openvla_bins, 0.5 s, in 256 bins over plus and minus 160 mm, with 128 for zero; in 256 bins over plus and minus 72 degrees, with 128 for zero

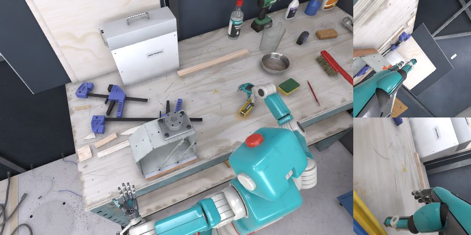R 348 -119 1118, 13 28 95, -74 -61 28, 56, tips 24 4 83, 14 69 82, 3 70 83, -8 70 80, -19 69 68. L -199 283 763, -41 -73 -55, 21 51 -83, 32, tips 46 -58 57, 23 -96 62, 4 -103 65, -15 -98 62, -33 -81 54. Camera 2014, -6 -54 -84

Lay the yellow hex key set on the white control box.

135 149 111 128 127 126 255 124 126 127 128 128 128 128 128 128 128 128 128 128 128 128 128 128 128 128 128 128 130 128 128 128 128 128 128 128 128 128 128 128 128 128 128 128
